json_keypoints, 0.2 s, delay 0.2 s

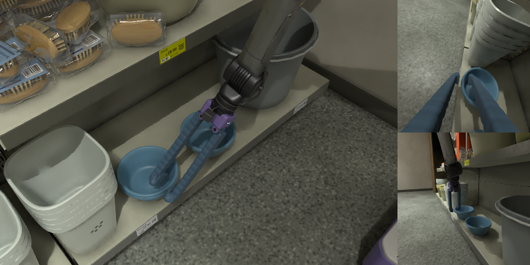R 805 434 244, 17 56 -81, 98 1 21, 40. Camera 273 780 1200, 49 -44 -75, -68 -74 -1
{"arm": {"points": [784.9, 366.6, 340.9, 776.2, 433.6, 237.3, 834.8, 434.3, 250.2]}}

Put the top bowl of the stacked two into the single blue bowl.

{"arm": {"points": [785.5, 366.6, 340.1, 796.1, 433.9, 240.8, 815.7, 434.1, 245.0]}}
